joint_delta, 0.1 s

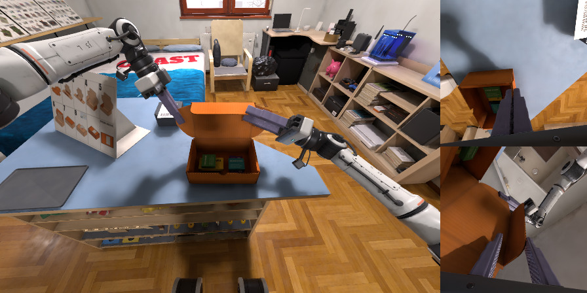R joints 33 45 -39 92 -22 42 -38, 548 -88 203, 34 92 21, -54 0 84, 44. L joints 99 25 -96 52 -58 88 -62, 587 139 154, -10 -40 -91, 99 0 -11, 2. Torso joints 261. Base. Head 0 46. Camera 151 0 471, 69 0 -72, 0 -100 0

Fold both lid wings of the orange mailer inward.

R532555478520508517582511 L499499501497502502499498 B500500500 E500500
